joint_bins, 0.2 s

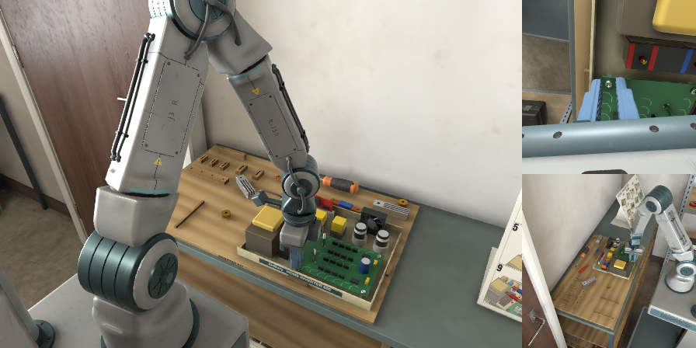R joints -10 29 -32 138 41 22 18, 378 -107 48, 0 0 -100, 97 25 0, 16. Torso joints 555. Base. Camera -158 -390 702, 67 47 -57, 56 -83 -2

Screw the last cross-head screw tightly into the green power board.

147 124 150 127 100 123 64 38 128 128 128 128
